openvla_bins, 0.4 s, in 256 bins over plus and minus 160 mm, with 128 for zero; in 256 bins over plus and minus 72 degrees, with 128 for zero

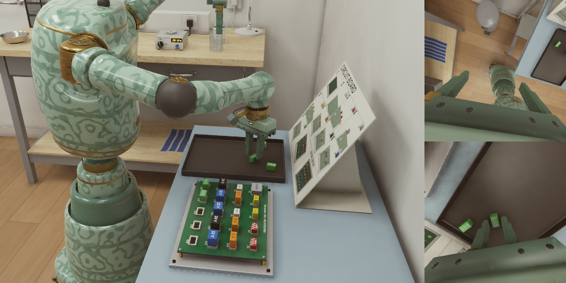R 126 33 1229, 0 88 48, -72 -33 61, 27. L 26 -410 1457, 0 88 48, -4 48 -88, 110. Base. Camera 654, 0 -88 -48

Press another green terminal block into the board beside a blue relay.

129 133 131 128 128 128 62 128 128 128 128 128 128 255 128 128 128
